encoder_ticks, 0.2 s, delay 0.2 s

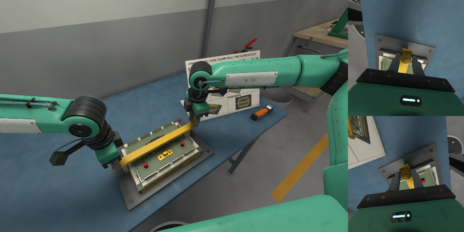R joints 103 43 -103 116 -83 82 152, 509 -164 968, 0 0 -100, -99 -16 0, 33. L joints 108 42 -105 136 97 -78 -152, 378 138 970, 0 0 -100, 90 43 0, 34. Torso joints 603. Base. Head -10 45. Camera 134 -14 1396, 69 -12 -71, -17 -98 0
3216,2535,877,3365,1099,2980,3781,33,3273,2520,850,3598,3149,1156,318,34,603,0,0,2048,1934,2560

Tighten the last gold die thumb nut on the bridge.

3216,2536,878,3364,1100,2981,3775,44,3273,2520,850,3597,3150,1156,324,43,603,0,0,2048,1934,2560
